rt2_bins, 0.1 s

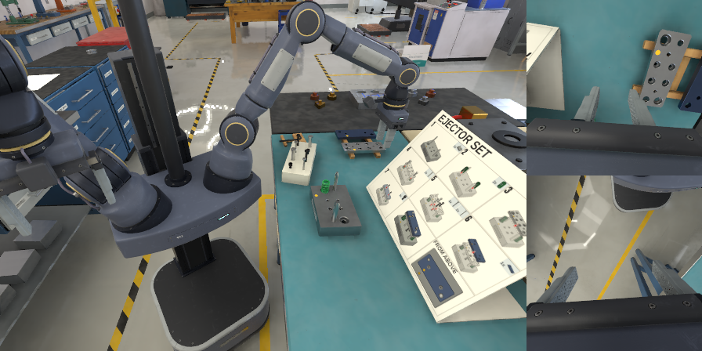R 302 -241 281, 0 0 -100, 0 100 0, 110. L 293 614 107, 0 0 -100, -88 47 0, 42. Base. Camera 738 -147 589, -66 42 -62, 55 83 -2

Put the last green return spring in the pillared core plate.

0 128 128 128 128 128 128 0 131 132 128 128 128 129 158 128 128 128
